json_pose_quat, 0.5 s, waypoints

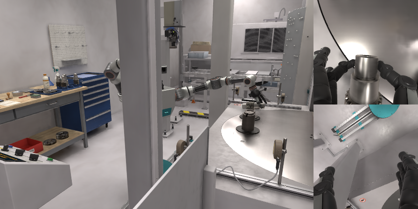R 431 -282 283, 0 0 -100, 0 100 0, 126, tips 0 -75 145, 23 74 147, 0 74 147, -23 74 147. L 720 621 54, 46 19 -87, 38 -93 0, 38, tips 0 30 144, 23 -78 145, 0 -26 147, -23 -77 146. Base. Camera 1738 -1176 608, -78 56 -27, 58 81 -2
{"right": {"position": [0.431, -0.282, 0.283], "rotation": [0.000, -0.001, -1.000, 0.000], "gripper": 0.126, "thumb": [0.000, -0.075, 0.145], "index": [0.023, 0.074, 0.147], "middle": [0.000, 0.074, 0.147], "ring": [-0.023, 0.074, 0.147]}, "left": {"position": [0.720, 0.621, 0.054], "rotation": [0.049, -0.948, -0.186, -0.254], "gripper": 0.038, "thumb": [0.000, 0.030, 0.144], "index": [0.023, -0.078, 0.145], "middle": [0.000, -0.026, 0.147], "ring": [-0.023, -0.077, 0.146]}, "base": [0.000, 0.000, 0.000]}

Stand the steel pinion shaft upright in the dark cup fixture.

{"right": {"position": [0.429, -0.283, 0.283]}, "left": {"position": [0.714, 0.619, 0.065], "rotation": [0.053, -0.944, -0.185, -0.270], "gripper": 0.023, "thumb": [0.000, 0.007, 0.137], "middle": [0.000, 0.009, 0.131]}}
